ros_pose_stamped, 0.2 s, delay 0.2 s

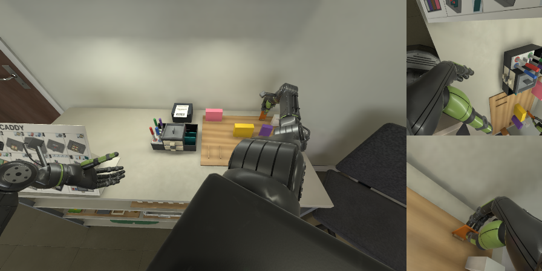R 119 -866 76, 0 -1 -100, 52 -86 0, 5, tips 15 37 125, 24 57 126, 6 57 125, -10 40 66, -22 40 59. L 464 -144 182, -43 -88 -20, -28 -8 96, 96, tips 15 12 123, 21 -106 124, 4 -106 125, -13 -107 122, -28 -104 102. Base. Head -58 47. Camera 64 -72 621, 36 -58 -73, -85 -53 0
right_pose: {position: {x: 0.1189, y: -0.8658, z: 0.0762}, orientation: {x: 0.964, y: 0.267, z: -0.001, w: 0.003}}
right_gripper: {position: 0.0052}
right_thumb: {thumb_x: 0.0155, thumb_y: 0.0372, thumb_z: 0.1246}
right_index: {index_x: 0.0242, index_y: 0.0575, index_z: 0.1256}
right_middle: {middle_x: 0.0060, middle_y: 0.0573, middle_z: 0.1254}
right_ring: {ring_x: -0.0098, ring_y: 0.0400, ring_z: 0.0664}
right_little: {little_x: -0.0215, little_y: 0.0395, little_z: 0.0590}
left_pose: {position: {x: 0.4640, y: -0.1444, z: 0.1825}, orientation: {x: 0.730, y: -0.256, z: -0.076, w: 0.630}}
left_gripper: {position: 0.0960}
left_thumb: {thumb_x: 0.0150, thumb_y: 0.0120, thumb_z: 0.1231}
left_index: {index_x: 0.0211, index_y: -0.1057, index_z: 0.1242}
left_middle: {middle_x: 0.0040, middle_y: -0.1062, middle_z: 0.1253}
left_ring: {ring_x: -0.0126, ring_y: -0.1069, ring_z: 0.1215}
left_little: {little_x: -0.0282, little_y: -0.1044, little_z: 0.1022}
base: {forward: 0.0000, left: 0.0000, turn_left: 0.000}
head: {pan: -1.012, tilt: 0.821}

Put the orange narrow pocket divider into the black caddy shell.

right_pose: {position: {x: 0.1189, y: -0.8658, z: 0.0763}, orientation: {x: 0.964, y: 0.267, z: -0.001, w: 0.002}}
right_gripper: {position: 0.0000}
right_thumb: {thumb_x: 0.0159, thumb_y: 0.0468, thumb_z: 0.1217}
right_index: {index_x: 0.0227, index_y: 0.0503, index_z: 0.1242}
right_middle: {middle_x: 0.0061, middle_y: 0.0513, middle_z: 0.1239}
right_ring: {ring_x: -0.0098, ring_y: 0.0406, ring_z: 0.0659}
right_little: {little_x: -0.0214, little_y: 0.0395, little_z: 0.0590}
left_pose: {position: {x: 0.4638, y: -0.1443, z: 0.1826}, orientation: {x: 0.730, y: -0.256, z: -0.076, w: 0.630}}
left_index: {index_x: 0.0211, index_y: -0.1056, index_z: 0.1242}
base: {forward: 0.0001, left: 0.0000, turn_left: 0.000}
